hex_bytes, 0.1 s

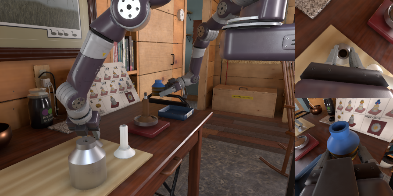R 67 242 1146, -90 37 -22, -24 0 97, 79. L -204 296 671, 1 79 62, 100 0 -2, 36. Base. Camera 1103, 0 23 97, 100 1 0

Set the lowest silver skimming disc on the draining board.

80080080080080080046D80080080080080080057B800800800
